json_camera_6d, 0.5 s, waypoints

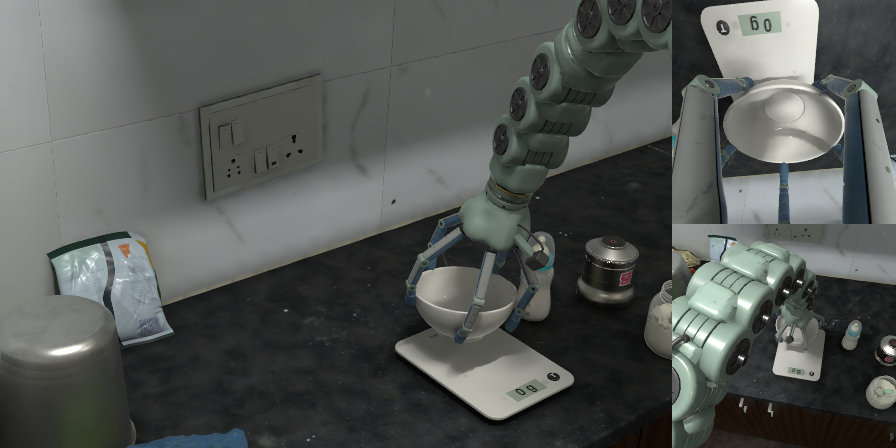R 178 109 1497, -23 74 63, -89 -42 16, 138, tips 0 -78 191, 68 -22 192, 43 59 192, -44 60 192, -70 -23 192. Camera 884, 4 -89 -46
{"arm": {"position": [0.178, 0.109, 1.497], "rotation": [-0.388, 0.528, -0.755, -0.892, -0.420, 0.165], "gripper": 0.138, "thumb": [0.000, -0.078, 0.191], "index": [0.068, -0.022, 0.192], "middle": [0.043, 0.059, 0.192], "ring": [-0.044, 0.060, 0.192], "little": [-0.070, -0.023, 0.192]}}

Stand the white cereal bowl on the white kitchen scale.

{"arm": {"position": [0.201, 0.127, 1.508], "rotation": [-0.388, 0.527, -0.756, -0.895, -0.412, 0.172], "gripper": 0.123, "thumb": [0.000, -0.065, 0.192], "index": [0.057, -0.016, 0.193], "middle": [0.034, 0.046, 0.193], "ring": [-0.032, 0.045, 0.193], "little": [-0.059, -0.018, 0.193]}}
